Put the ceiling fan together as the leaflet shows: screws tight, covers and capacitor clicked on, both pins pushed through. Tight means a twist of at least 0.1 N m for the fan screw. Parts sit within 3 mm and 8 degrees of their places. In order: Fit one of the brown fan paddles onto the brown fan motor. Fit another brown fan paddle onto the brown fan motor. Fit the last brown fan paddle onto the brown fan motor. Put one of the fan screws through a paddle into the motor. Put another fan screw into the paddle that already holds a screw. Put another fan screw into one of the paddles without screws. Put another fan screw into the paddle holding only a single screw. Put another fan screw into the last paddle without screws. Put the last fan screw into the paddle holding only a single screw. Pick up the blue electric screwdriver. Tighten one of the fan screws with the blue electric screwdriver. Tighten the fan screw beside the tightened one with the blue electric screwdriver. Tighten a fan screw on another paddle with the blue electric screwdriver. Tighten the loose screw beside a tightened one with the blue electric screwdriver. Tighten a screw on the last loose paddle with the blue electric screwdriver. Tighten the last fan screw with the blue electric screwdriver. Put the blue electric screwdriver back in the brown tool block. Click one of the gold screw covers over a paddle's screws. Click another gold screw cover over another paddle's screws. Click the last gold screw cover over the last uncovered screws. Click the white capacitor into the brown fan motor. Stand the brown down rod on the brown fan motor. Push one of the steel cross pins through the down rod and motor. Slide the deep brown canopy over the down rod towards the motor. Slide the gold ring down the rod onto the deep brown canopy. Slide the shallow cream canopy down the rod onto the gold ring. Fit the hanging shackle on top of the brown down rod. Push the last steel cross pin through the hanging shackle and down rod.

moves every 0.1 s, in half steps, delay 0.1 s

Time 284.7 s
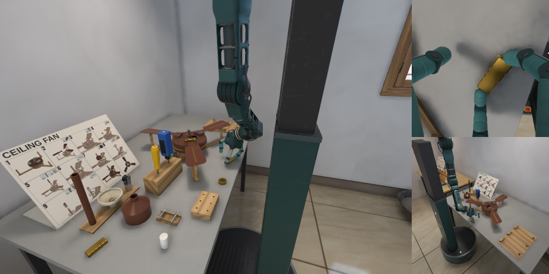C524 R528624463476594525566534433070t500451653i535520654m465520654e525527403

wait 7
Ri495497499m505497499
Ri499500500m500500501
Rt500499500i501500500m499500500
Rt500498500i501501500m499501500
Rt500497500i502501500m498501499
Rt500496500i502501500m498501500
Rt500498500i503502500m497502500
Rt500501500m498501500
R500502500t500503500
Rt500504500i502501500
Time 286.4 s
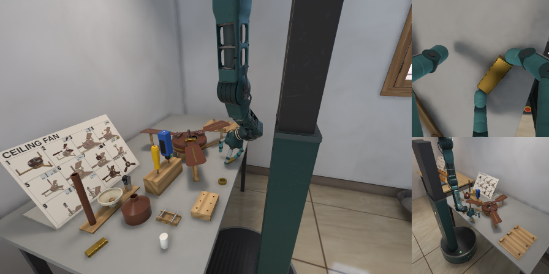C524 R528624463476594525566534433077t500449653i539522654m461522654e525527404

R500504500t500503500
Ri502501500
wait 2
R500504500i488493498m511493498
hold
Ri490494499m509495499
Ri493497499m507497499
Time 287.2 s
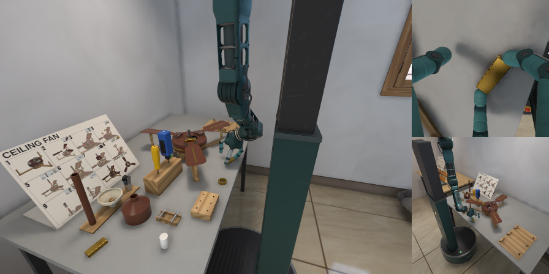C524 R528624463476594525566534433070t500451653i535520653m465520653e525527404

Ri494497499m507497499
Ri494498499m508497499
Ri494498499m508497499
Ri494498499m508497499
Ri494498499m507497499
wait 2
R498480501
R496456501
R490426503500498500500
R482410506500494500500
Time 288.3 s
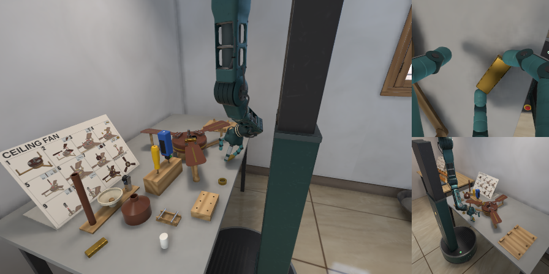C524 R527616463476594524566534433070t500451653i535520653m465520653e520527397

R462408516500490500500
R439418525500486500500
R423430530500484500500
R415440533501484502500
R409448535501486502500
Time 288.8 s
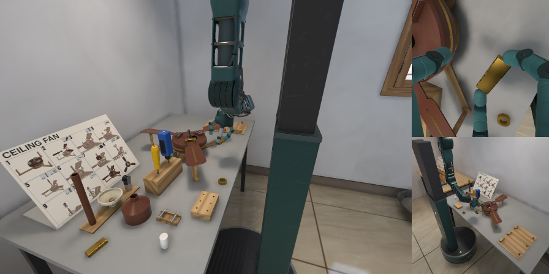C524 R512595469474594521574533441070t500451653i535520653m465520653e518526388

R406452538502486503500
R404456539502484503500
R404460542502484503500
R404464542501484502500
R404468542501484502500
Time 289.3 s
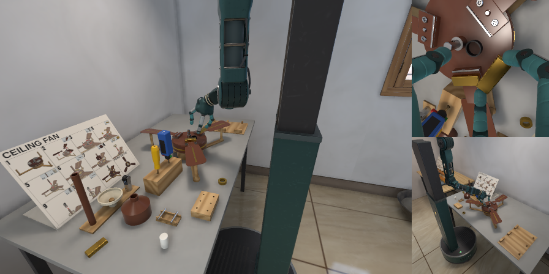C524 R487584479471594518581534452070t500451653i535520653m465520653e523527395

R402472543501484502500
R401476544502484503500
R401488544502482503500
R405506540502482503500
R433532530501486502500
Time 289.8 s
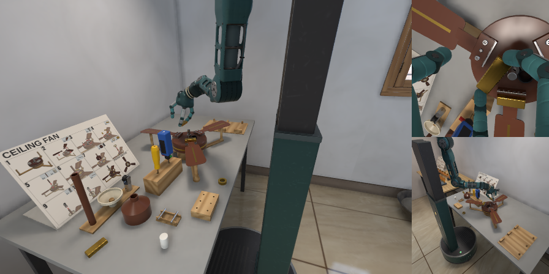C524 R461580490468594514587535465070t500451653i535520653m465520653e518526414

R462552519501490502500
R486550508
R497532502
R502514499
hold
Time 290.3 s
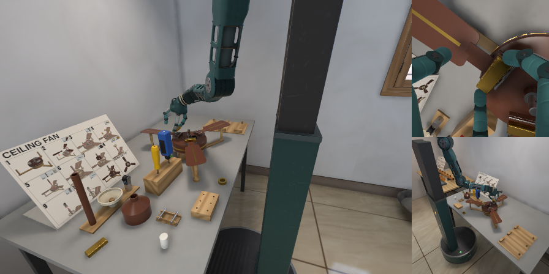C524 R456590492466593513588536470070t500451653i535520653m465520653e515524420

hold
hold
R500508497499500498500
R499516496498498497500
R499520496
R499518498
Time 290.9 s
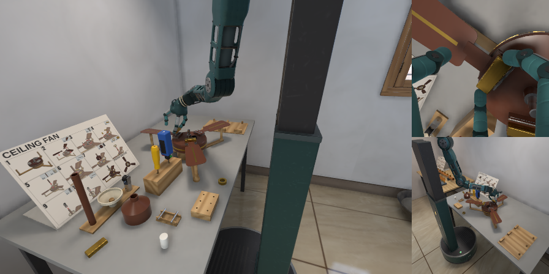C524 R456592492468594512589535470070t500451653i535520653m465520653e514524421

R500516497
R499512498
R502508499
R502506499
R502508499
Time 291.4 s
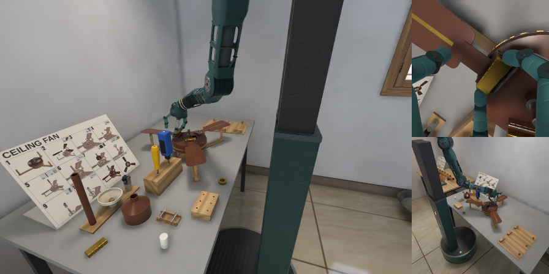C524 R456595491467594512589535470070t500451653i535520653m465520653e514524422

R502510499
hold
hold
hold
R502502499
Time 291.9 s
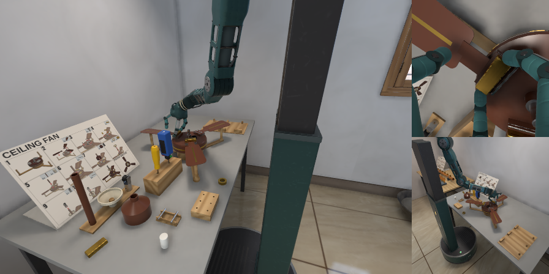C524 R456596491467594512589535470070t500451653i535520653m465520653e514524422

R502496499
R500492497
R500490497
hold
R502494499
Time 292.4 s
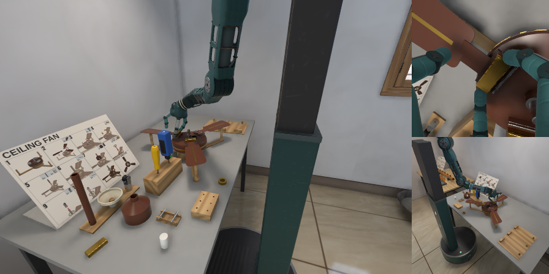C524 R456594491468594512589535470070t500451653i535520653m465520653e514524421

hold
hold
R498494501
R498486501
R500482500
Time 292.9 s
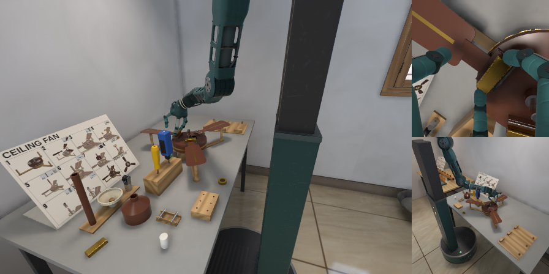C524 R456593491468594512589535470070t500451653i535520653m465520653e515524420

R502484499
R502490499
hold
hold
hold
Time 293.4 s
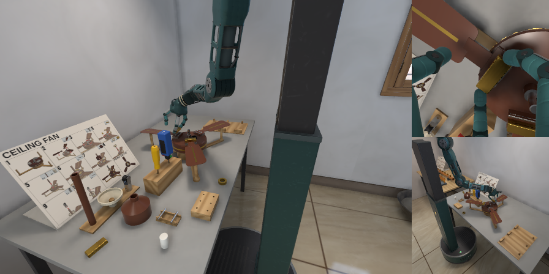C524 R457590491468594512589535470070t500451653i535520653m465520653e515524419

R499508498503500500500
R499514498
R500518497
R498516501
R500514503
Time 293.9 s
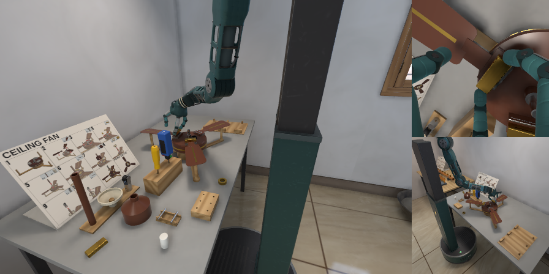C524 R457593490467594513589535470070t500451653i535520653m465520653e515524420

R500510500
R500508500
R499508498
R500508500
R502510499
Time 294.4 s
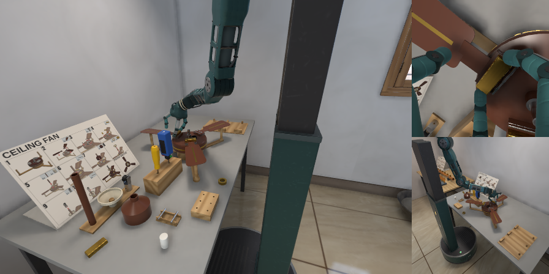C524 R456595491467594513589535470070t500451653i536521653m465520653e514524421

hold
hold
R502502499
R502498499
R500494500
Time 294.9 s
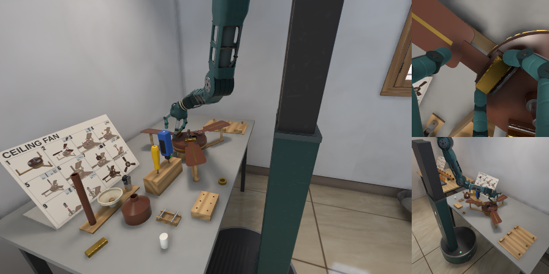C524 R456595491467594513589535470070t500451653i535520653m465520653e514524421

R500492500
hold
R502494499
hold
hold
